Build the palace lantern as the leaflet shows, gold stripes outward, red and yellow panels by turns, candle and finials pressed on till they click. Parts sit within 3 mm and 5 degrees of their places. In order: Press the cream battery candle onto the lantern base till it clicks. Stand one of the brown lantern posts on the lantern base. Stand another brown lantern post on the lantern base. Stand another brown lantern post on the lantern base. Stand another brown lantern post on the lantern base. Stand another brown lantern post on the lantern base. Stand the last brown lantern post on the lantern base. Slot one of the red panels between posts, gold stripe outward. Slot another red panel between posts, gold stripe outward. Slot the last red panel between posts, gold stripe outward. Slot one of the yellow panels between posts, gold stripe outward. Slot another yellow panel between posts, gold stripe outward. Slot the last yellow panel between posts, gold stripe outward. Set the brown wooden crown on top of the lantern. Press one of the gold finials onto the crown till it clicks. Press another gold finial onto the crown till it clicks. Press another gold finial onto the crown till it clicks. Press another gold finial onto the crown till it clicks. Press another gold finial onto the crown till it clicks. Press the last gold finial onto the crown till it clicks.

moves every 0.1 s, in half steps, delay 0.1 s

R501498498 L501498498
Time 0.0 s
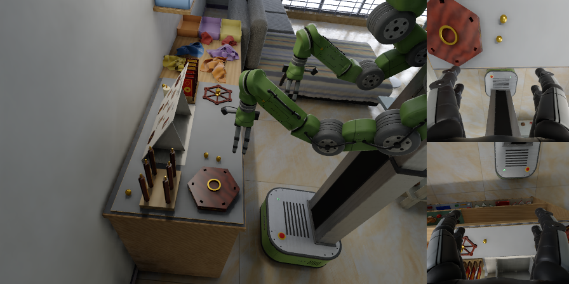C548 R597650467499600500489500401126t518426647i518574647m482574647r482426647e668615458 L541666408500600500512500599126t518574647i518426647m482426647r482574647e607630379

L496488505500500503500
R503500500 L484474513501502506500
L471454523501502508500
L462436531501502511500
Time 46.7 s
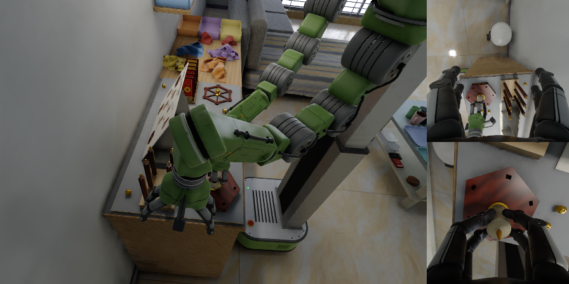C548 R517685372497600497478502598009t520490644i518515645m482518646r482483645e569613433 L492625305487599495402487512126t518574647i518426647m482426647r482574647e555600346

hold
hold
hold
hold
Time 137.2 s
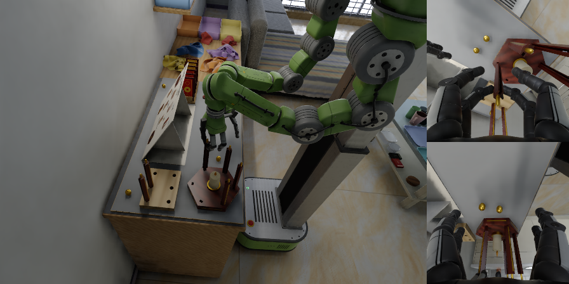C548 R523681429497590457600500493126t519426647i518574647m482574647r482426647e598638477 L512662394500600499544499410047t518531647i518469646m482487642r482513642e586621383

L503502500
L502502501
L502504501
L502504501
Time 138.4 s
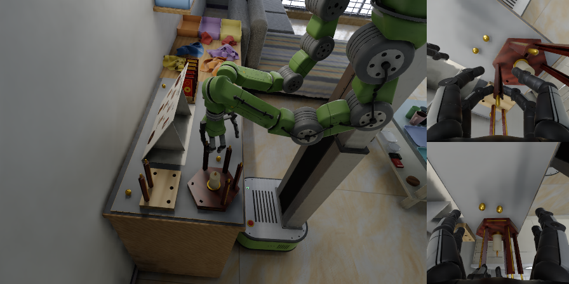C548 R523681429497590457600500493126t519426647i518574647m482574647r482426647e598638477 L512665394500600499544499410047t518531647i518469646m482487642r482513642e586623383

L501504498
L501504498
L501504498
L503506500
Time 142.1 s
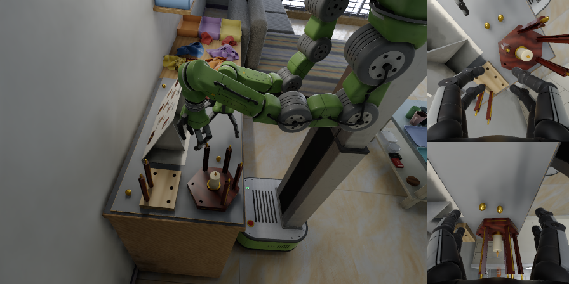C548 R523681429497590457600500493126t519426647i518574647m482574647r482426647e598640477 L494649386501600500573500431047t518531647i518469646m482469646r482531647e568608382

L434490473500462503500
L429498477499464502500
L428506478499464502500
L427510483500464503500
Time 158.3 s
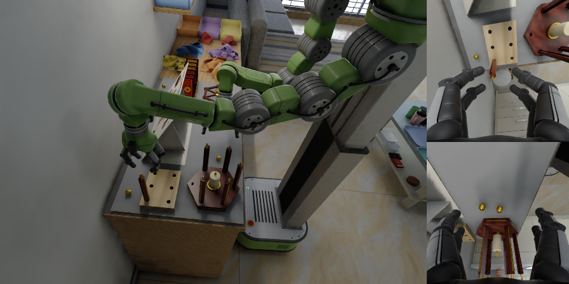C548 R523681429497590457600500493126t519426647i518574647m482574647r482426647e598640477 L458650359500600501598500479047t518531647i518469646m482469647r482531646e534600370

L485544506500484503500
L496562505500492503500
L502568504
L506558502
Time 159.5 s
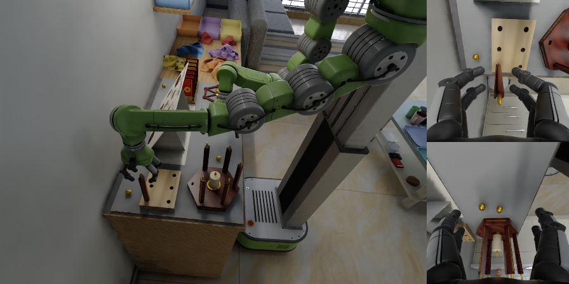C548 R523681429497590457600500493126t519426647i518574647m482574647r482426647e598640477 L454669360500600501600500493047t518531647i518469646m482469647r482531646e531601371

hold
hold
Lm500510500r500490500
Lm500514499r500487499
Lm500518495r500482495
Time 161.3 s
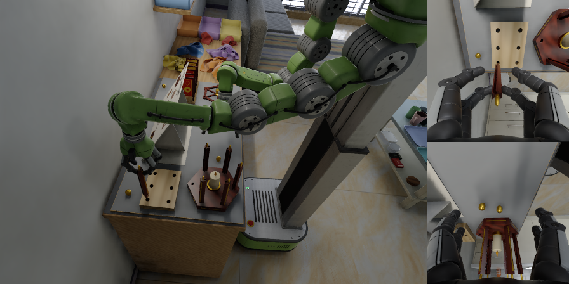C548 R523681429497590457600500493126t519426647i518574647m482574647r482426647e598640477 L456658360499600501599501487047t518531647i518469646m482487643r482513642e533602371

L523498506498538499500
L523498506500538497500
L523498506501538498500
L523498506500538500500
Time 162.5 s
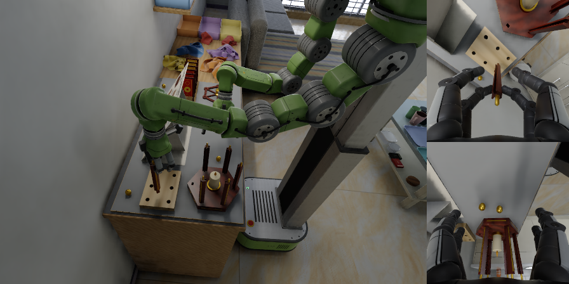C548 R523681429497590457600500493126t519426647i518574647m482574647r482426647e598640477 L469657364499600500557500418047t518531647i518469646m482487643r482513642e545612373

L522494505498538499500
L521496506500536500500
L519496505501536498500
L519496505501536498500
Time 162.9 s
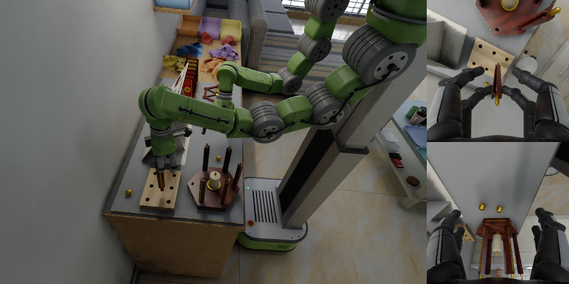C548 R523681429497590457600500493126t519426647i518574647m482574647r482426647e598640477 L474657364499600500532500405047t518531647i518469646m482487643r482513642e549613374

L519498505500538500500
L518498507500538500500
L515498507498534499500
L512498504498520499500
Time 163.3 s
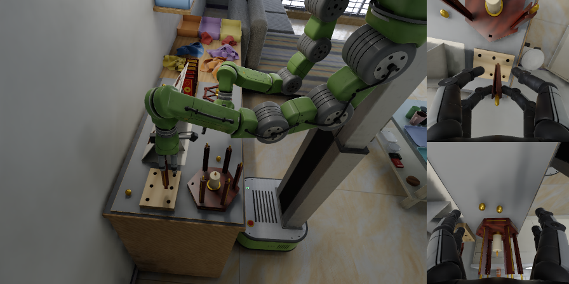C548 R523681429497590457600500493126t519426647i518574647m482574647r482426647e598640477 L477656366500600500505500400047t518531647i518469646m482487643r482513642e552613374

hold
hold
L502498501500500500500
L503498500500502500500
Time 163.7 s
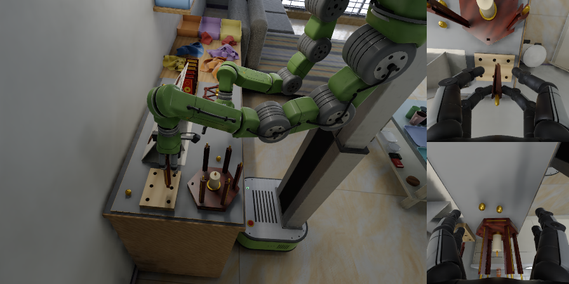C548 R523681429497590457600500493126t519426647i518574647m482574647r482426647e598640477 L478656366500600500496500400047t518531647i518469646m482487643r482513642e553613374

L509498502500516500500
L515498504500530500500
L518500507500536500500
L516500505500538500500
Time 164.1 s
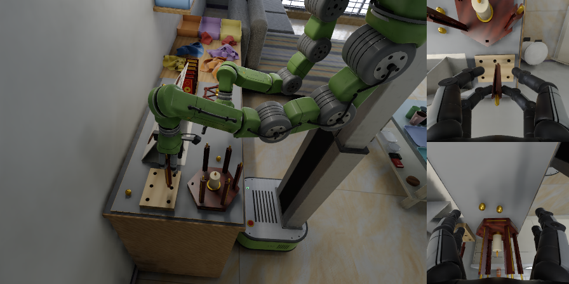C548 R523681429497590457600500493126t519426647i518574647m482574647r482426647e598640477 L480656366500600500485500401047t518531647i518469646m482487643r482513642e554613375

L516500505500538500500
L516498505500536500500
L518498507500536500500
L518498507500538500500
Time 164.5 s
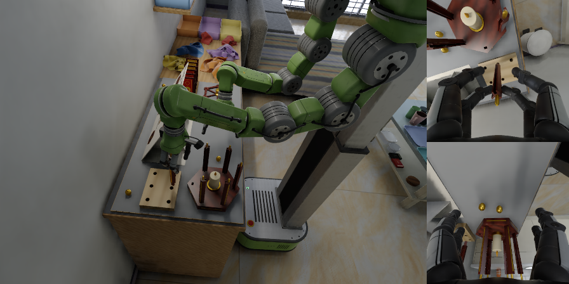C548 R523681429497590457600500493126t519426647i518574647m482574647r482426647e598640477 L483657367500600500458500409047t518531647i518469646m482487643r482513642e557613375

L518498507500538500500
L518498507500536500500
L516498505500536500500
L518500504500538500500
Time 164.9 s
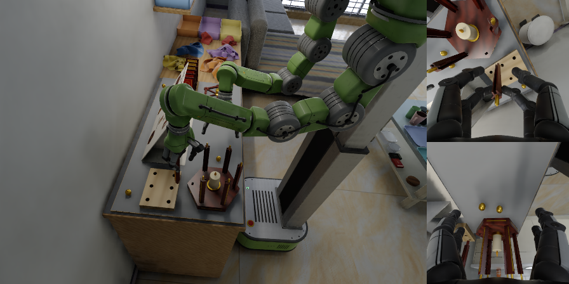C548 R523681429497590457600500493126t519426647i518574647m482574647r482426647e598640477 L486657368500600500435500424047t518531647i518469646m482487643r482513642e561613376

L518502504500538500500
L518502504500536500500
L518502504500536500500
L518502504498536499500
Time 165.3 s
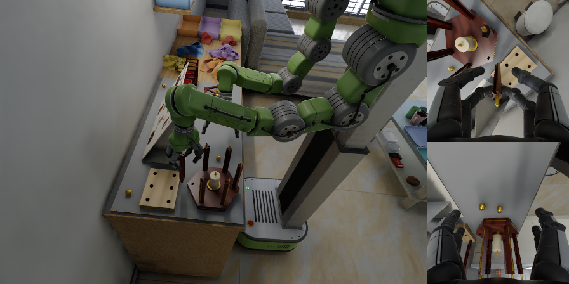C548 R523681429497590457600500493126t519426647i518574647m482574647r482426647e598640477 L490657369500600500416500445047t518531647i518469646m482487643r482513642e564613376

L516502502498538499500
L516500502500538500500
L519502502500536500500
L518502504500536500500
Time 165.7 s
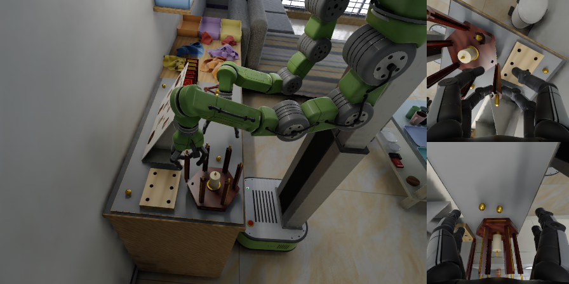C548 R523681429497590457600500493126t519426647i518574647m482574647r482426647e598640477 L493658370500600499404500471047t518531647i518469646m482487643r482513642e568613377

L518502504500536500500
L516504502500536500500
L512502502500530500500
L510502500500520500500
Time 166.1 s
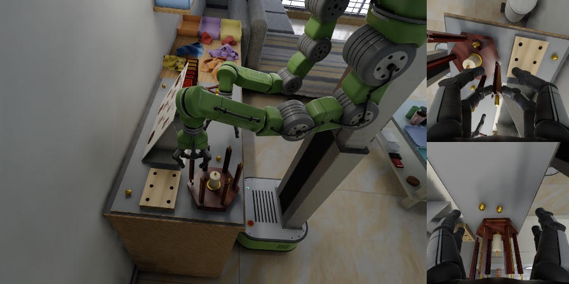C548 R523681429497590457600500493126t519426647i518574647m482574647r482426647e598640477 L496659370500600499400500497047t518531647i518469646m482487643r482513642e571613377

L507500501500510500500
L504498501500504500500
hold
hold
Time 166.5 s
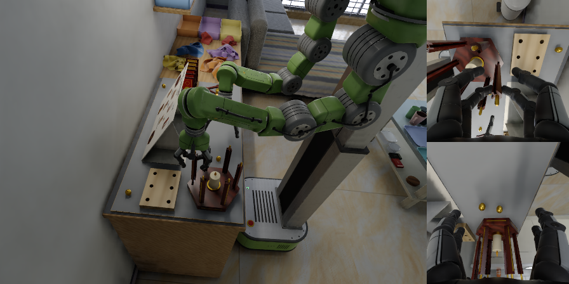C548 R523681429497590457600500493126t519426647i518574647m482574647r482426647e598640477 L497659370500600499400500507047t518531647i518469646m482487643r482513642e572613377

L502500501
L499504502
L496506502500500497500
L494508501
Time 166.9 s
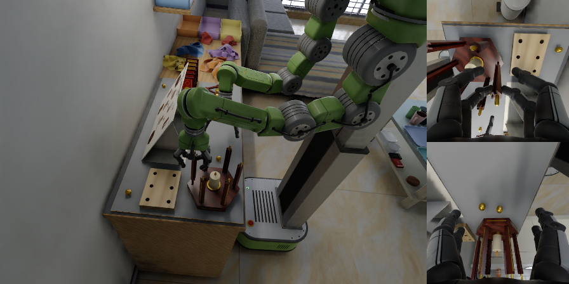C548 R523681429497590457600500493126t519426647i518574647m482574647r482426647e598640477 L497660370500600499400500507047t518531647i518469646m482487643r482513642e572613377

L498508499498500499500
L501508498
L503506500
hold
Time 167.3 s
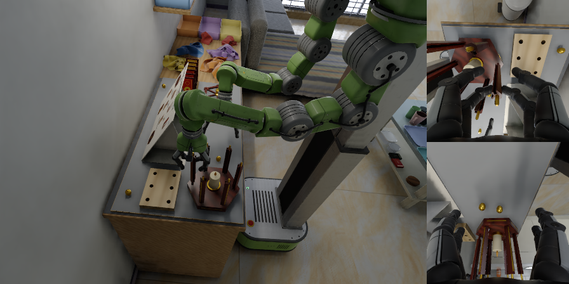C548 R523681429497590457600500493126t519426647i518574647m482574647r482426647e598640477 L496662370501600499400502507047t518531647i518469646m482487643r482513642e571613377

L504500501
L504502501
L502504501
hold
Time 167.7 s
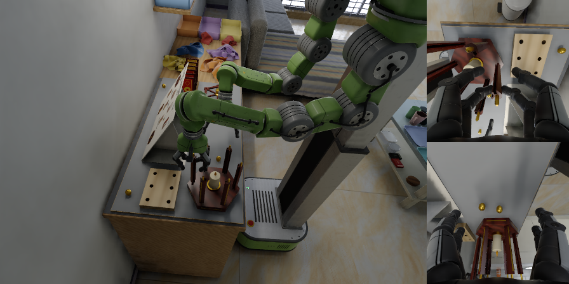C548 R523681429497590457600500493126t519426647i518574647m482574647r482426647e598640477 L496662370501600499400501507047t518531647i518469646m482487643r482513642e571613377

L503502500
L503502500
L503504500
L502506501
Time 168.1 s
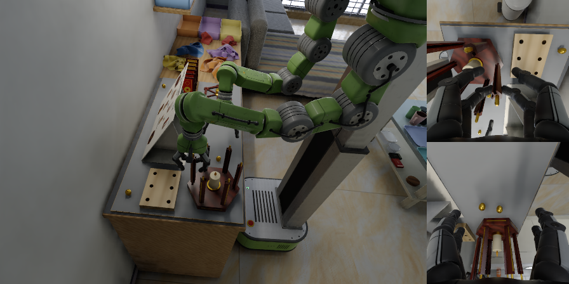C548 R523681429497590457600500493126t519426647i518574647m482574647r482426647e598640477 L496663370501600499400501507047t518531647i518469646m482487643r482513642e571614377

L503506500
L503508500
L502504501
L503504502
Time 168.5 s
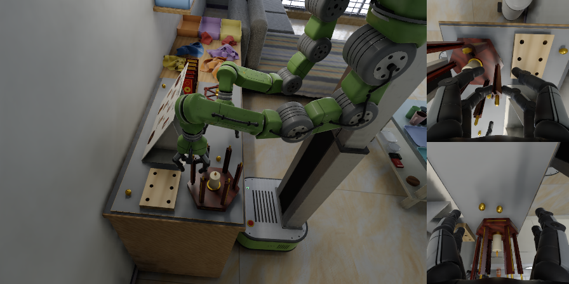C548 R523681429497590457600500493126t519426647i518574647m482574647r482426647e598640477 L496664369501600499400501507047t518531647i518469646m482488642r482513642e571614377

L503504502
L503504500
L503504500
L503504500
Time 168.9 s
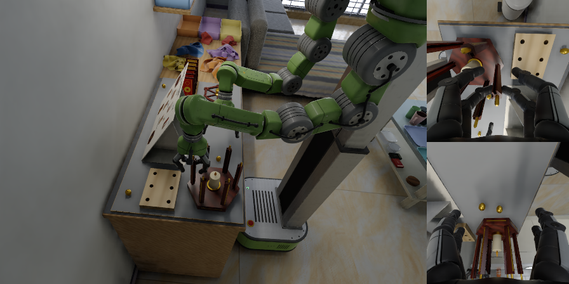C548 R523681429497590457600500493126t519426647i518574647m482574647r482426647e598640477 L496666370501600499400501507047t518531647i518469646m482488642r482513642e571615377

L500504500
L500504500
L502504501
L503504502
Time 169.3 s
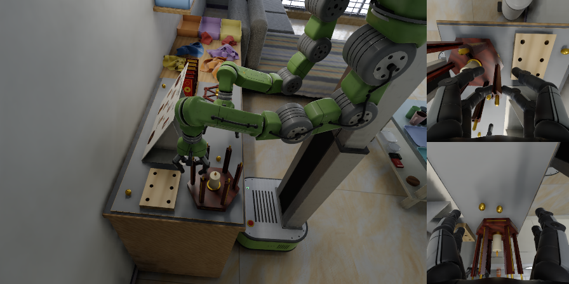C548 R523681429497590457600500493126t519426647i518574647m482574647r482426647e598640477 L496667370501600499400501507047t518531647i518469646m482488642r482513642e571615377

L503504502
L503506500
L503506500
L501506498
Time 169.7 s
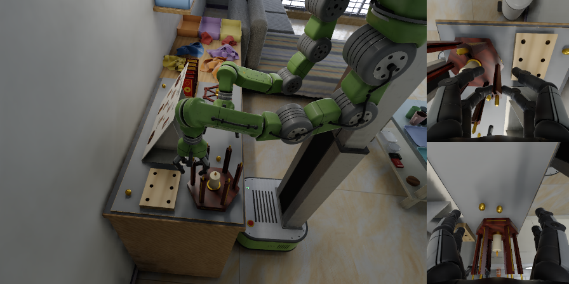C548 R523681429497590457600500493126t519426647i518574647m482574647r482426647e598640477 L496668370501600499400501507047t518531647i518469646m482488642r482513642e571616377

L503506500
L503506500
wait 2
L503506500m500493499r500507499
Lm500492498r500508498
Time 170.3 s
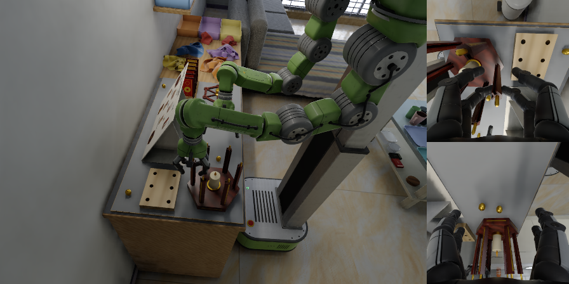C548 R523681429497590457600500493126t519426647i518574647m482574647r482426647e598640477 L496668370501600499400501507047t518531647i518469646m482488642r482513642e571616377

Lm500492498r500508498
Lm500490499r500510499
Lm500485503r500515503
Lm500491504r500508504
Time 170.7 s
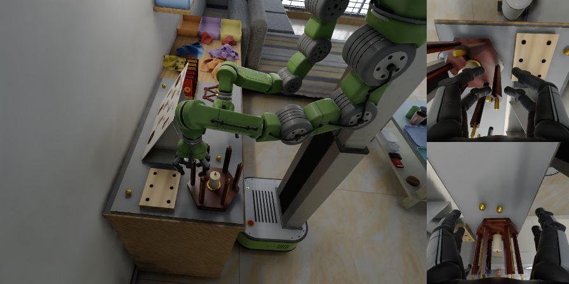C548 R523681429497590457600500493126t519426647i518574647m482574647r482426647e598640477 L496669369501600499400501507047t518531647i518469646m482479640r482521640e571617377

Lm500497503r500503503
Lm500499503r500500503
Lm500499503r500501503
hold
hold
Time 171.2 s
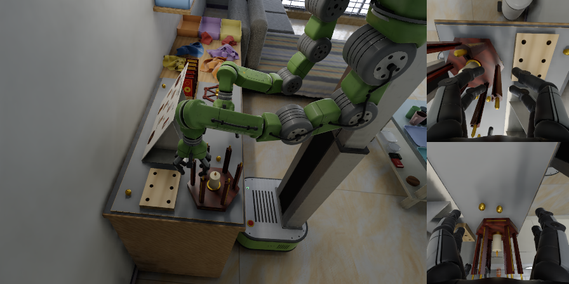C548 R523681429497590457600500493126t519426647i518574647m482574647r482426647e598640477 L496669369501600499400501507047t518531647i518469646m482469646r482531646e571617377

R502492514502506497500t500506500i500494500m500494500r500506500 L502490501t500506500i500494500m500494500r500506501
R501484531507512495500t500511500i500489500m500489500r500511500 L502482501t500512500i500488500m500488500r500512500
R501476550511520493500t500511500i500489500m500489500r500512500 L503472502t500516500i500483500m500483500r500517500
R500470561513526490500t500509500i500489500m500490500r500511500 L505464504t500517500i500482500m500482500r500518500
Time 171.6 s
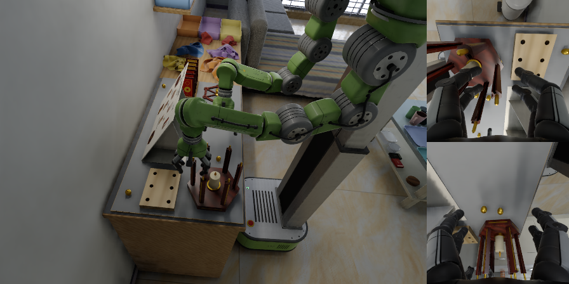C548 R523679434497592460599498487115t519435647i518566647m482565647r482435647e598640477 L496667369501600499400501507062t518540647i518461646m482461647r482538647e571616377

R500466564514528488500t500506500i500489500m500489500r500511500 L504458501t500517500i500482500m500482500r500519500
R500466564514528488500t500505500i500489500m500489500r500511500 L503458500t500517500i500482500m500482500r500519500
R498466567514528488500t500505500i500489500m500489500r500511500 L501460498t500516500i500481500m500481500r500518500
R496468569513530490500t500506500i500489500m500489500r500511500 L501460498t500514500i500484500m500484500r500515500
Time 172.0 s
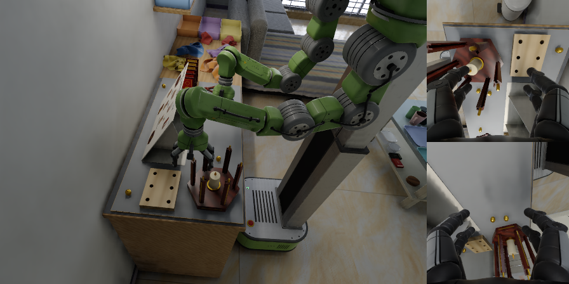C548 R523672448497595470594493467094t519443647i518553647m482553647r482448647e597639477 L497658370501600499400501507107t518562647i518439647m482439647r482562647e571612377

R494474575512530492500t500507500i500489500m500489500r500511500 L502462494503500500500
R492480578511530493500t500508500i500489500m500489500r500512500 L504466488t500506500
R487484577511532493500t500509500i500489500m500489500r500512500 L510472477506500499500t500502500r500501500
R486486576509534495500t500509500i500488500m500488500r500512500 L514482470507500501500
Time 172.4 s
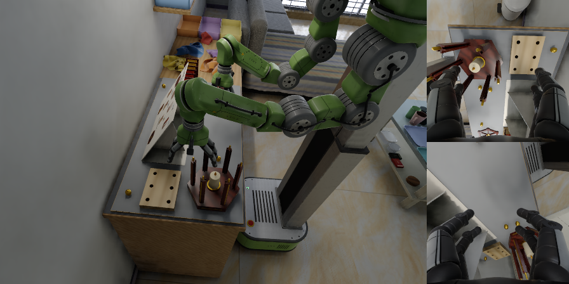C548 R521667464496597478583491446072t519452647i518540647m482540647r482461647e595635479 L497651368501600500400501507126t518574647i518426647m482426647r482574647e570608376

R487486577509532495500t500509500i500488500m500488500r500512500 L515492466508502499500
R490486577507532495500t500510500i500487500m500487500r500512500 L517498465508502499500
R489488578507532495500t500512500i500487500m500487500r500513500 L516498464508500499500
R488488580508532496500t500512500i500488500m500488500r500506500 L517500462508500499500
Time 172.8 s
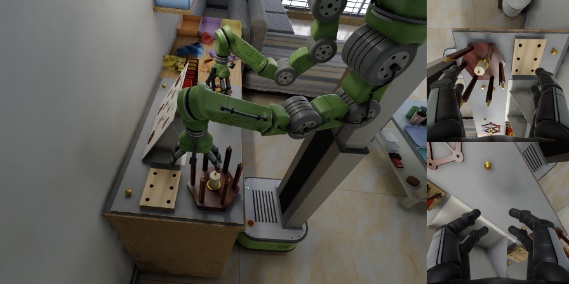C548 R518664481495598483567491427045t519464647i518526647m482526647r482475647e592632481 L500649361501600507400501508126t518574647i518426647m482426647r482574647e571606373

R488486580509532495500t500513499i500494499m500494499r500506499 L517498462508502499500
R489486581509534495500t500513499i500496499m500496499r500504499 L516498464508502499500
R488484580508534496500t500505498i500492497m500492497r500509497 L514498463507500501500
R488482580508532496500t500513495i500478491m500478491r500523491 L514500463508500499500
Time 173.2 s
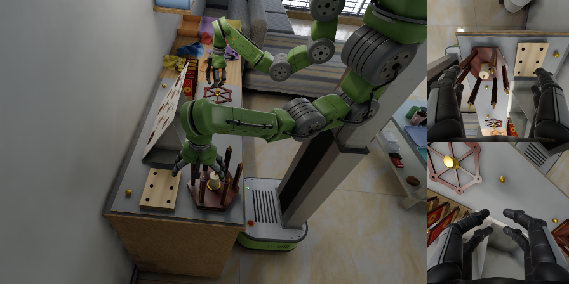C548 R516662498496599490547493412021t519480646i518517646m482517646r482483646e587628484 L503649353502599513400501509126t518574647i518426647m482426647r482574647e572605370

R486482578508532496500t500503501i500501501m500501501r500500501 L516500464510502500500
R486482578508532496500t500507499i500494498m500494498r500506498 L515500466510502500500
R485484577509532495500t500497503i500512505m500509504r500491504 L515502466510500500500
R479486575508532496500m500507502r500493502 L517504465511500499500
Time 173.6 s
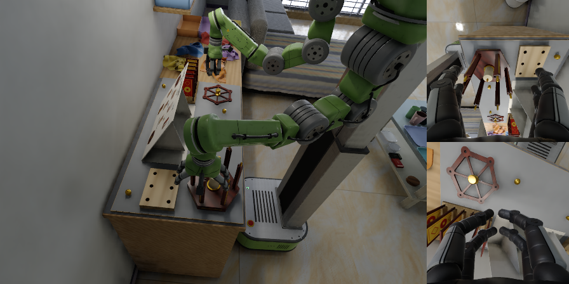C548 R512658515498600495525496403005t519487645i518508644m482508644r482492644e581624489 L505649345502598521401500510126t518574647i518426647m482426647r482574647e572603365

R461494566507528498500 L519506464511500499500
R442502554506522499500 L518506461513502500500
R429508538503516500500i500501500m500501500 L518508461514502498500
R423510526502514501500 L518508461514500498500
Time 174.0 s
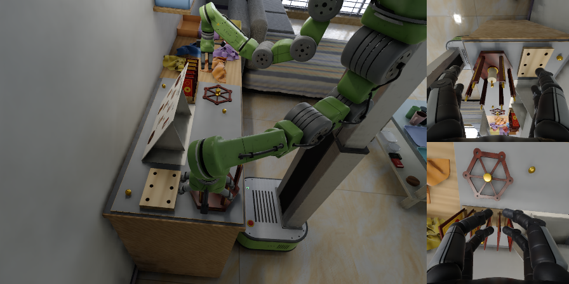C548 R503658528500600499506499400016t519484647i518516647m482516647r482484646e569622497 L509651337503595530401499511126t518574647i518426647m482426647r482574647e571602360

R424508521502512501500 L520510462514500498500
R429506522502512504500 L521508463514502498500
R444506519502510504500 L518506471511502499500
R460504514500506503500 L513504480507500501500
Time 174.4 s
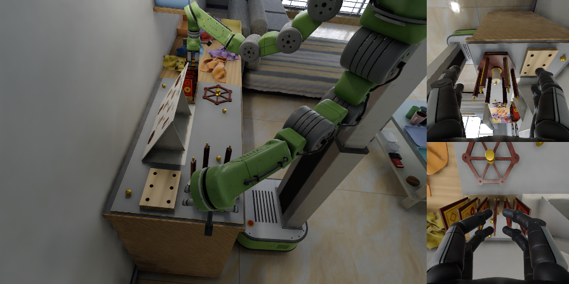C548 R487660533501600500496500400016t519484647i518516647m482516646r482484646e555617502 L513653330505592540401500511126t518574647i518426647m482426647r482574647e570599354

R481502508 L509500489
R496500502
R503500500500500503500
hold
